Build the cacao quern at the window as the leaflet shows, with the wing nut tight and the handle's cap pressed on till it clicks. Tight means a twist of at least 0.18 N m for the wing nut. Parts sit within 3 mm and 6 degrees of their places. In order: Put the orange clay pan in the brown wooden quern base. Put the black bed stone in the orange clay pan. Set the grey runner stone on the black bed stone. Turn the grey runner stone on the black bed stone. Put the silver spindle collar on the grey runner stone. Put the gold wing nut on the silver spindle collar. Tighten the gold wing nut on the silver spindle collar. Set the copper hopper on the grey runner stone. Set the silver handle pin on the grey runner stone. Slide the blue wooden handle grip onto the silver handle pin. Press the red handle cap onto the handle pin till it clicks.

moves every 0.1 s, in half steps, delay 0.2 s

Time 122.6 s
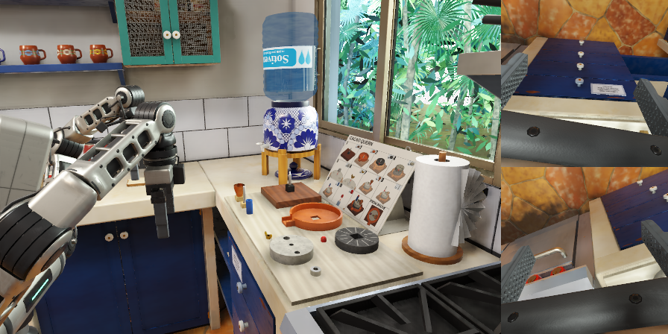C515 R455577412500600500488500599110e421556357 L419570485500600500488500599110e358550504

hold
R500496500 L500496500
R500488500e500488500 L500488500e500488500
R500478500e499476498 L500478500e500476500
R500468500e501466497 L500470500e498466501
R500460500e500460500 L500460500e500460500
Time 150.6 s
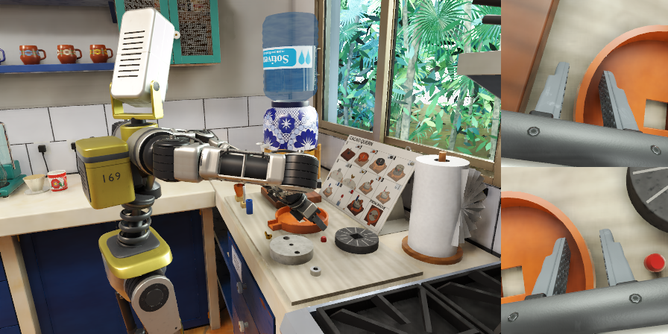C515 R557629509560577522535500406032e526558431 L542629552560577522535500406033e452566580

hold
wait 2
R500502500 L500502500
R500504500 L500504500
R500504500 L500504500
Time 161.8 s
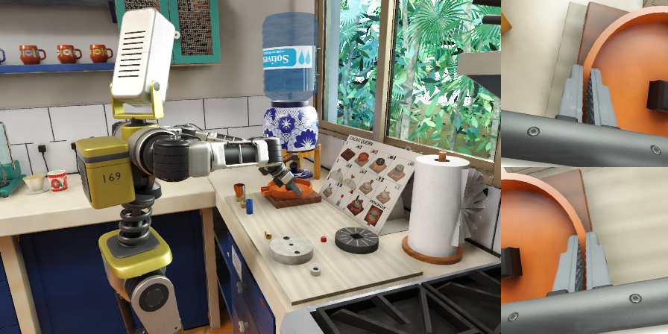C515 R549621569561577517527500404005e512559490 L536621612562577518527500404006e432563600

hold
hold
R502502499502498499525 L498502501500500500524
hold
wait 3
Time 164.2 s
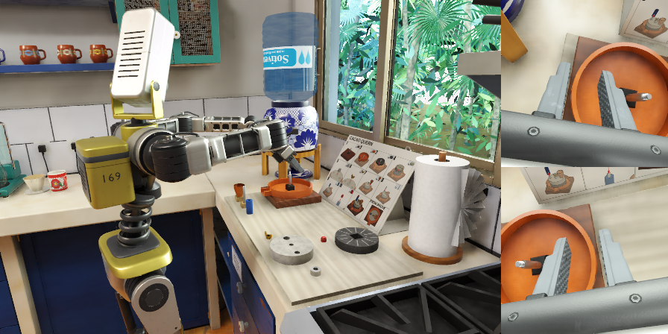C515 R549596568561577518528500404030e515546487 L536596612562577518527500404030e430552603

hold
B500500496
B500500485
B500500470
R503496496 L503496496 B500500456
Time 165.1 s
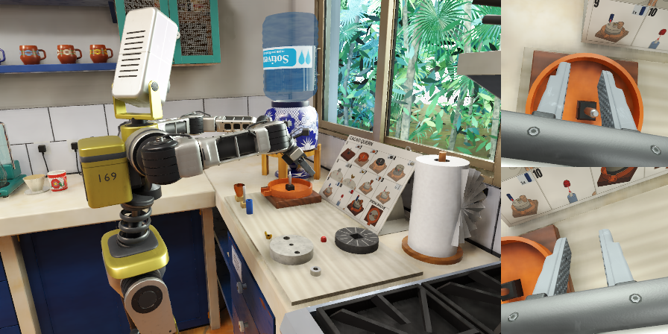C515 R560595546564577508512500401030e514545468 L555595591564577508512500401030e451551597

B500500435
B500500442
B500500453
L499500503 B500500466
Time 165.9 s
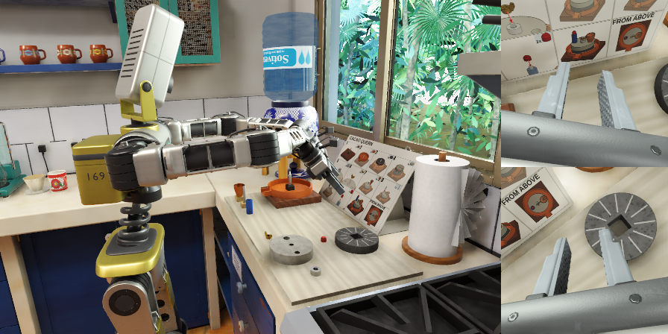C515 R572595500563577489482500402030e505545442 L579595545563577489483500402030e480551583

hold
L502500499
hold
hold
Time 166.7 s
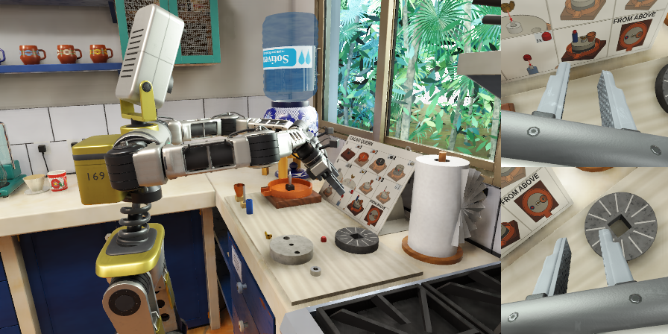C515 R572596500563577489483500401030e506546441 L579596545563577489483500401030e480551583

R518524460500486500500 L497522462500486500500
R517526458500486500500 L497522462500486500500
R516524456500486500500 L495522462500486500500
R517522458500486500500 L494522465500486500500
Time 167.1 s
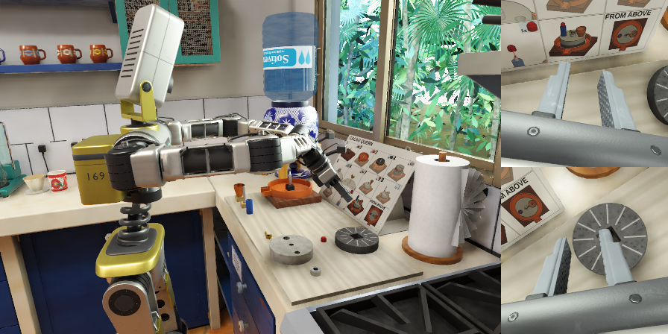C515 R575599492564577495492500400030e506547432 L579599538564577495492500400030e482552579

R517522458500486500500 L495524462500486500500
R515524459500484500500 L495524462500486500500
R516524456500484500500 L495524462500486500500
R516522456500486500500 L495524462502486499500
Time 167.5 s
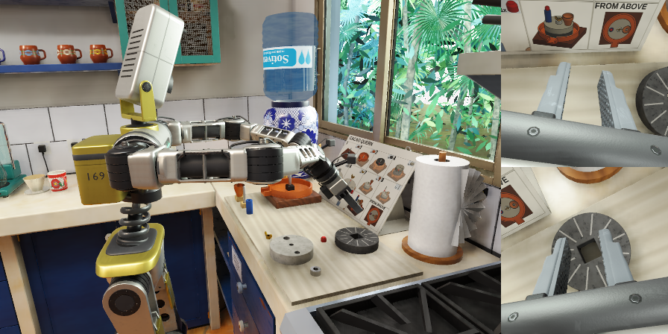C515 R579605483564577502503500400030e506550422 L578604530564577502503500400030e485554572

R518524460500486500500 L495526462500486500500
R519528462500486500500 L493530463500486500500
R517532463500488500500 L494534465500488500500
R514536464500490500500 L494538465500488500500
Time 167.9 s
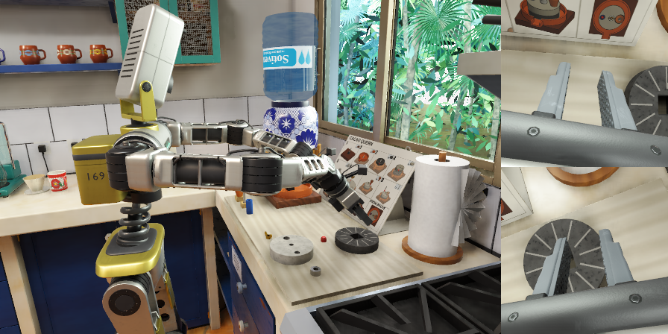C515 R583610474564577509514500401030e504553413 L576610521564577509514500401030e489557564

R511536468500490500500 L495538467500490500500
R512534470500490500500 L497534470500492500500
R512528479500492500500 L497526477500492500500
R508520485500496500500 L498518483500494500500
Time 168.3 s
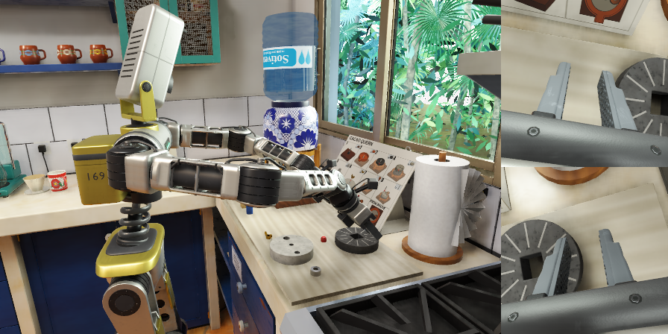C515 R587618466563577514523500403030e503557409 L575618513563577515523500403030e490561555

R504510494 L498510492
R501502497
L500500500
hold
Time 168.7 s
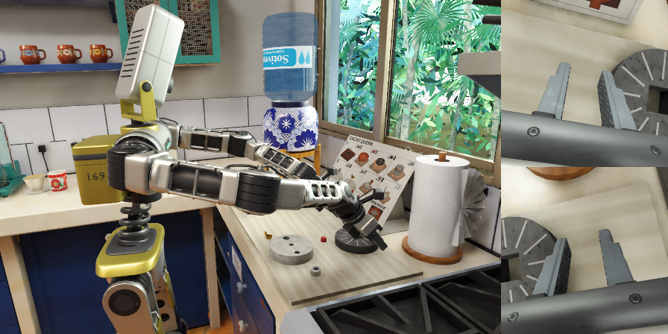C515 R588622462562577517527500404030e502560408 L575622510562577517527500404030e491564549

R500500500
R498504501 L501504497
R497510504 L501510497
R496518506e502502504 L501518497
R496522506 L502522495e500506487
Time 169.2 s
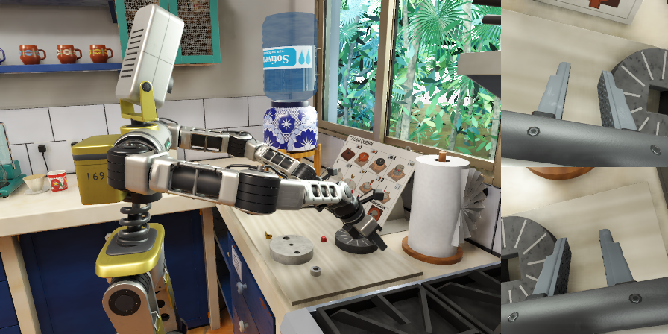C515 R588623462562577517527500404030e502560408 L575623509562577517527500404030e491564549

R496520506 L502522495
R496520506 L501520497
R497522504 L499522498
R501514502 L501512497
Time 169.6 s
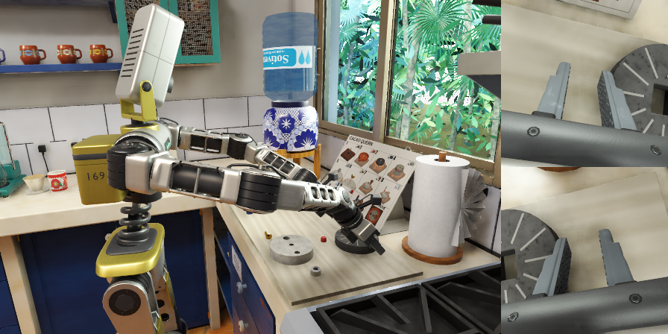C515 R587627464562577517527500404030e503560409 L575628508562577517527500404030e491566546

hold
hold
hold
R500500504 L501500497
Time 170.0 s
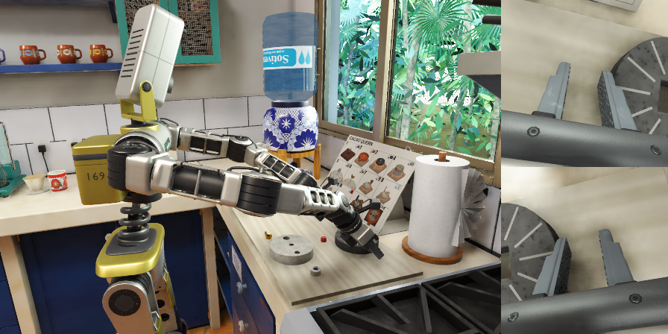C515 R587630464562577517527500404030e503562410 L575630508562577517527500404030e490568545

R498500510 L503500492
R496500515 L503500487
R495500521502498499500 L503500483
R494500525 L505500479
R494500528 L506500475
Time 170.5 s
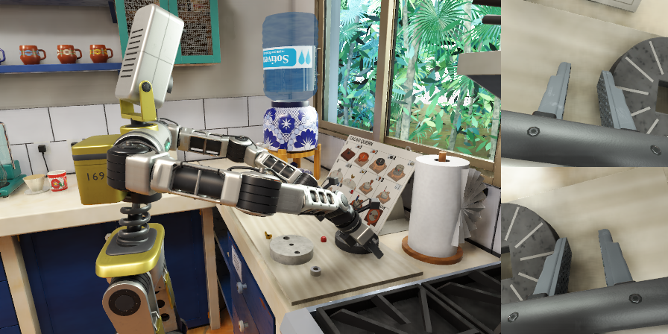C515 R587630464562577516526499403029e503562411 L576630507562577518528500404029e490568544

R493500530 L503500474
R492500533 L502500472
L503500470
R493500535 L502500468
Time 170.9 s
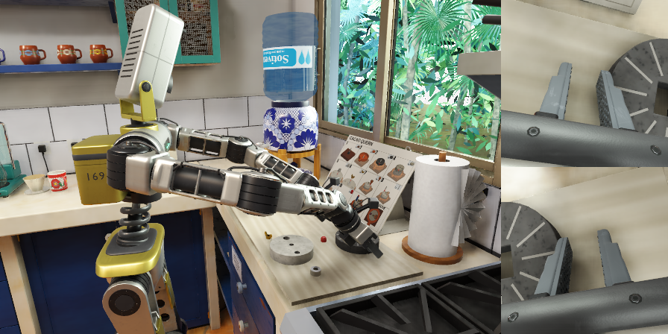C515 R587630465563576514525498403028e503562411 L576630507561577520529502404027e490568542

R491500536
hold
hold
R491500536508492503500
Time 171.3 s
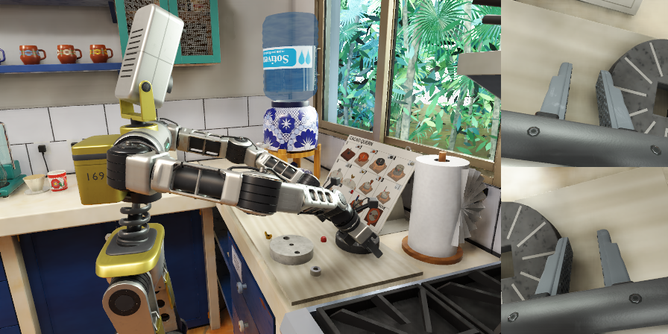C515 R587630465563576513524497403027e503562412 L577630507561577521530502404027e490568540

R492500538508490503500 L501502466492508497500
R490500538510490502500 L501502466492510497500
R490500538511490504500 L500500464492510497500
hold
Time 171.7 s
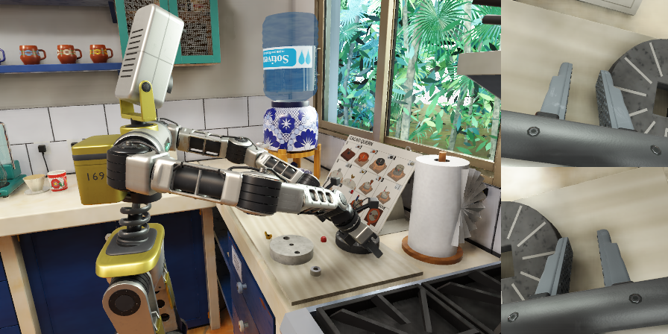C515 R587630465563577514525498403027e503562412 L577630507561576520529502404026e490568541

R488498539508490503500 L500498464
R488494539 L500494464493508499500
R488488539 L500490464
R488482539 L500484464
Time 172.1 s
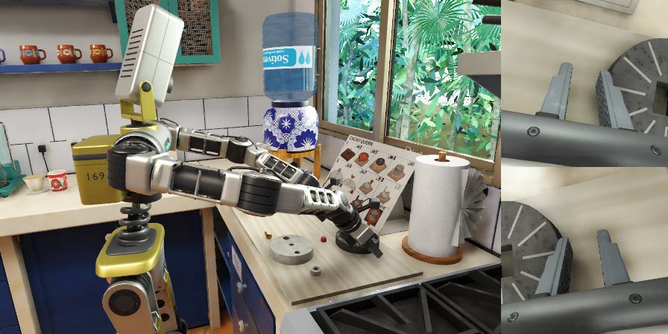C515 R587630465562577516526499403027e503562411 L577630507562576519528501404026e490568542

R489478541 L500476464
R489476541 L498474463
R488476539 L498476465
R488482539 L500480464
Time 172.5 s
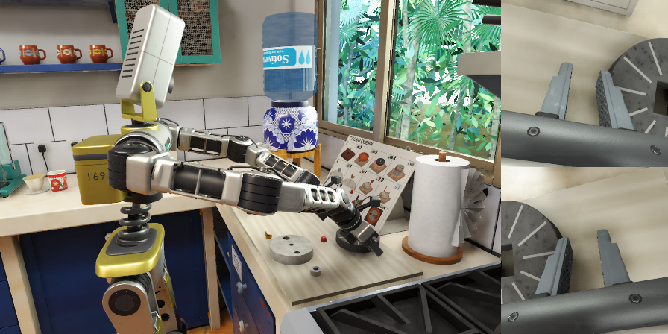C515 R587628465561577516526499403027e503561411 L577628507561577518527501404026e491567542

R488488539
hold
hold
R487486542 L498486465
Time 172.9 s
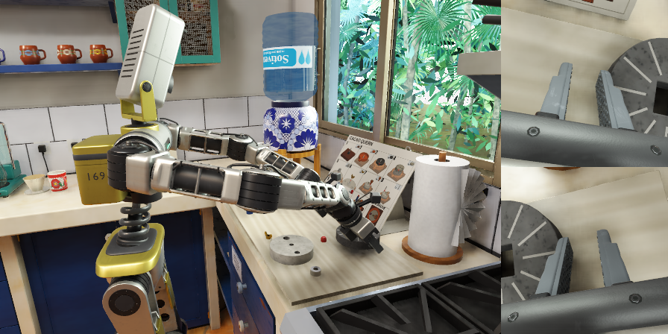C515 R587626465561578516526499404027e503560410 L577626507561577518527501404026e491566543

R487480542509492500500 L499478467
R485470546509494500500 L498470470491508495500
R485460546 L498460470492510497500
R484454548509494500500 L497454472492510497500
R482454549509496500500 L498450474492512497500
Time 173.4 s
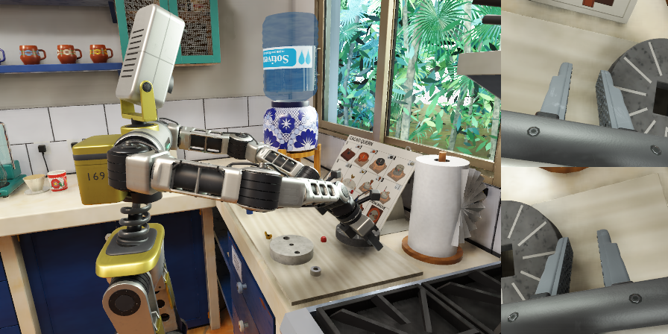C515 R587623465561578515525499403027e503559410 L577624508561577518527501404026e491564545

R483454551 L497452477
R484454553508494498500 L498452479492510497500
R481456556508496498500 L497458481492512497500
R477462562509500500500 L497464490492516497500
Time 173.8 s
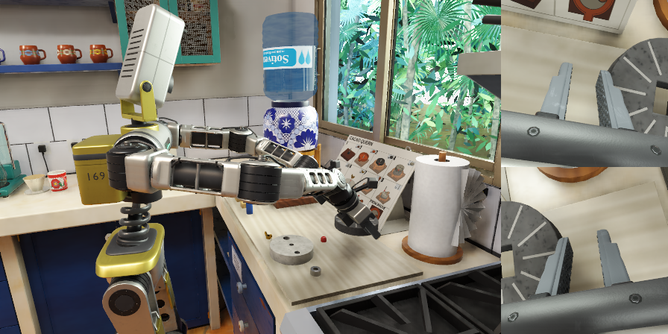C515 R586615467562578514523499403027e503555409 L577615510562577516524501403026e491560550

R475468571509502500500 L497470499492518497500
R475472572509502500500 L497472504492518497500
R476474570509502500500 L498472505493518499500
R475474568508504498500 L498472505493518499500
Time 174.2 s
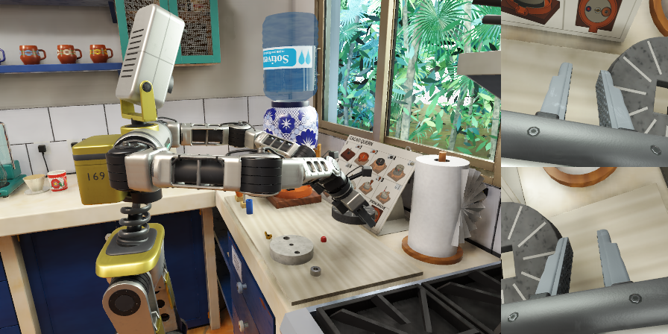C515 R583609472563577510517499401027e504552412 L576609515563577512518501402026e490557558

R477474567508504498500 L497474508492518497500
R479474566508504498500 L496474511492518497500
R480474563508504498500 L496474511493518499500
R478476560508506498500 L496474511493518499500
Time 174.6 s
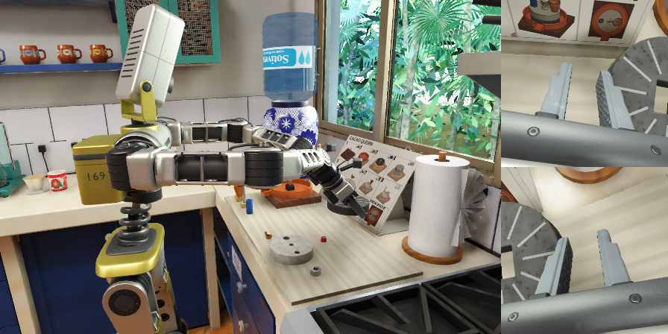C515 R580605480563577505509499400027e505550418 L576606524564577506509500400027e487555568

R480476559508506498500 L497474513495518498500
R482474558506506499500 L496474515495518498500
R483474555505506497500 L496474515495518498500
R482474554505506497500 L496474515495516498500
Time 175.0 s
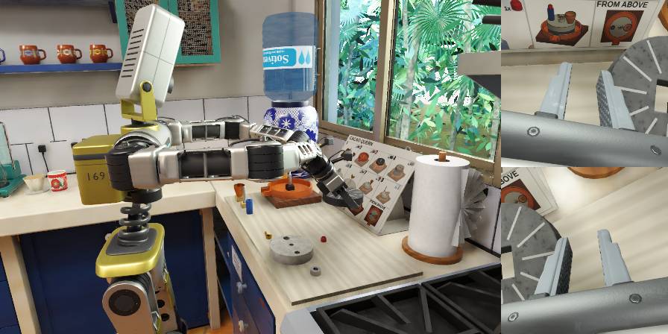C515 R576602489564577501501500400028e506548426 L576602532564577500500500400028e484553576

R482476554506508499500 L497474517495516498500
R483476551506508499500 L497476517495516498500
R483478546504506498500 L497478513495514498500
R487482537504504498500 L496482506496510500500
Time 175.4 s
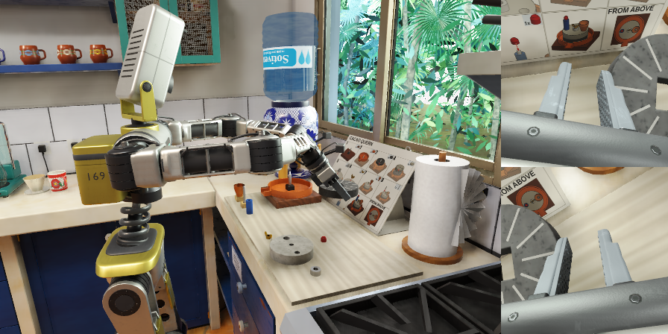C515 R573598496564577496493501400028e506547434 L576598541564577494491500400028e480552582

R492486529 L498484496496508500500
L498488487
hold
hold
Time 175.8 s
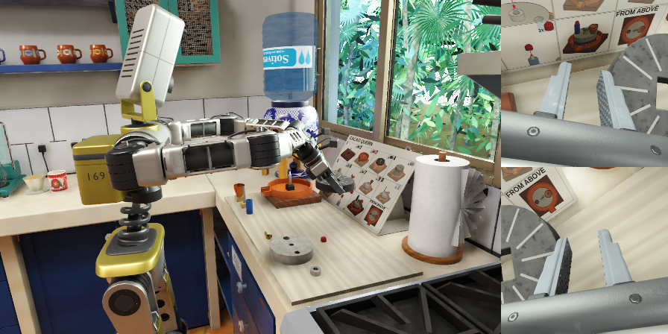C515 R571596502563577493488501401029e506546440 L576596546563577490486499401028e478552586

hold
B500500502
B500500504
B500500506
B500500507
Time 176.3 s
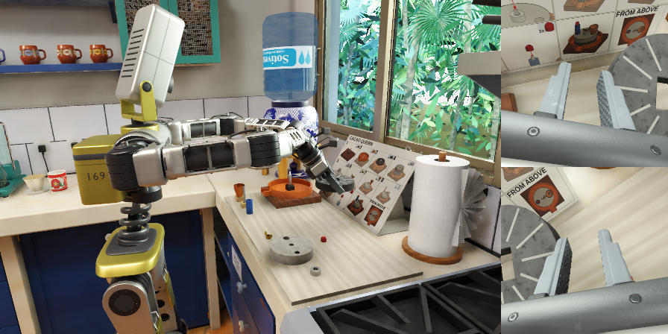C515 R571595502563577493488501401029e506546441 L576596546563577490486499401028e477552586

B500500508
B500500510
B500500512
B500500513
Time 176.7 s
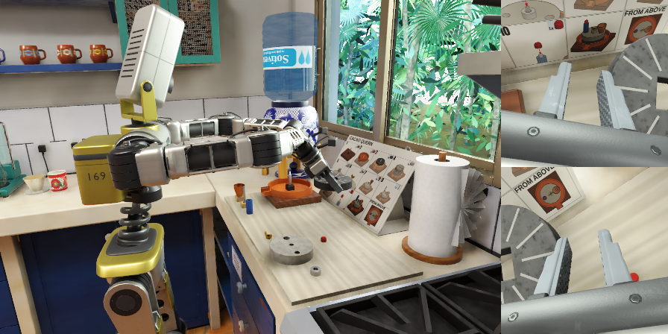C515 R571595506564577495491501400029e507546443 L574596550563577491488499401028e475552587

B500500514
B500500515
B500500516
B500500516
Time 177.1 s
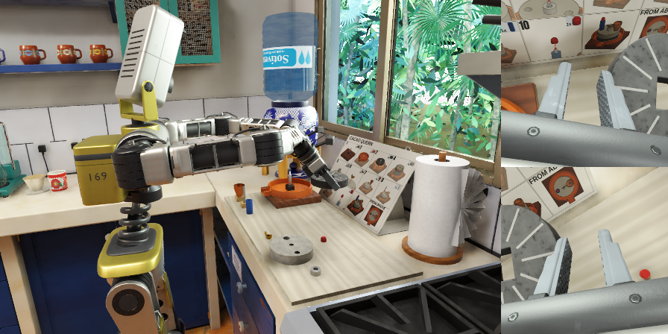C515 R570595512564577497495501400029e508546446 L572596556563577494492499400028e471552590

B500500517
B500500517
B500500517
B500500517
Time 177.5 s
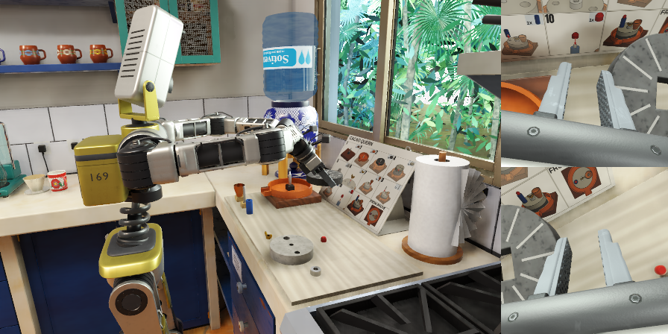C515 R568595520564577500500501400029e510546451 L568596564564577497497499400028e466552593

B500500516
B500500515
B500500515
B500500514
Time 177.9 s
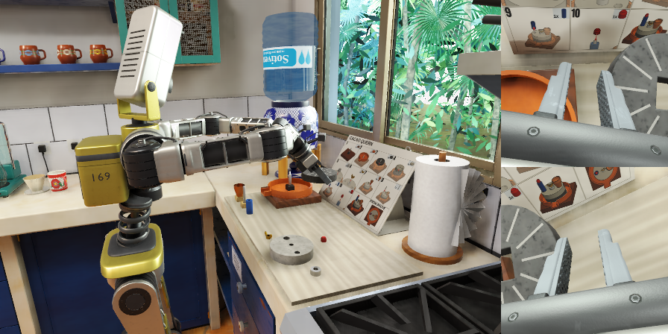C515 R566595528564577504505501400029e512546457 L563596572564577500502499400028e460552595

B500500513
B500500512
B500500510
B500500508
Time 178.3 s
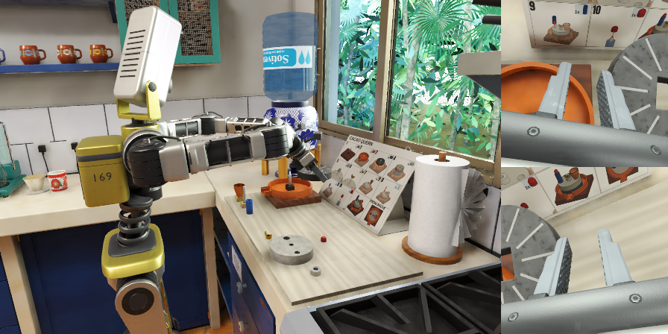C515 R564595535563577506509501400029e513546461 L560596579564577503506499400028e455552597

B500500507
B500500505
B500500503
hold
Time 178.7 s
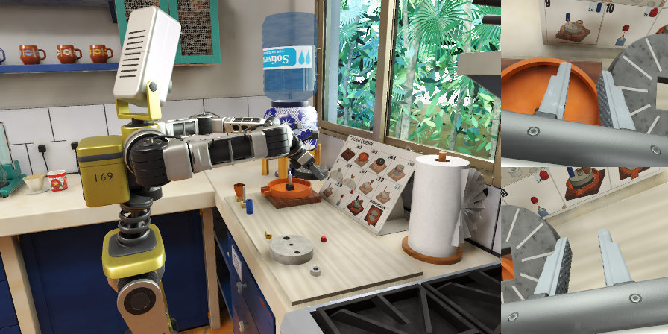C515 R563595539563577508512501401029e514546464 L557596583563577505509499400028e452552598

B500500501
B500500503
B500500505
B500500507
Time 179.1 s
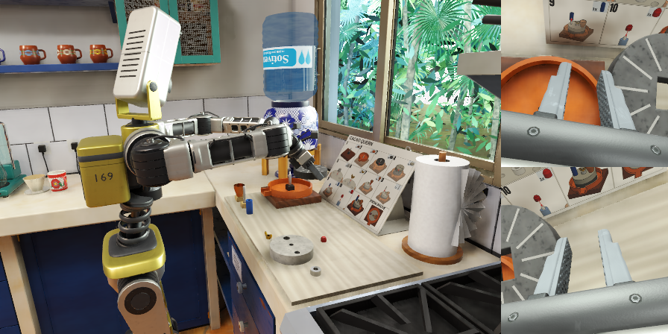C515 R562595540563577509513501401029e514546464 L556596584563577505510499400028e451552599

B500500509
B500500510
B500500512
B500500514
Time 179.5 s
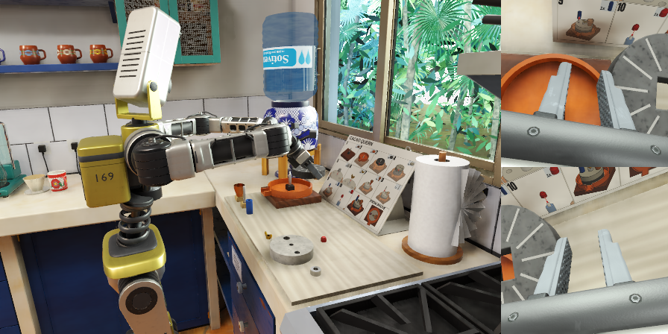C515 R561595543563577510515501401029e514546466 L554596587563577507512499401028e449552599

B500500515
B500500515
B500500516
B500500517
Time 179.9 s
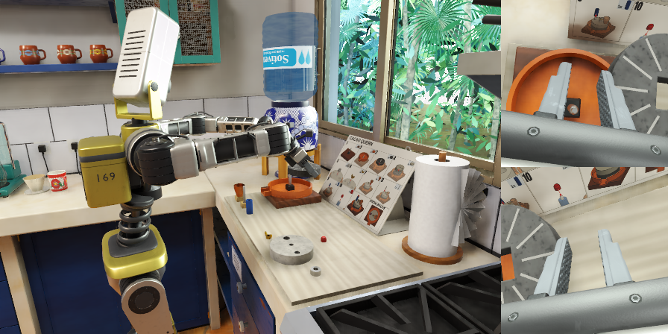C515 R559595549563577513519501402029e515546471 L550596592563577509516499401028e444552601

B500500517
B500500516
B500500516
B500500516
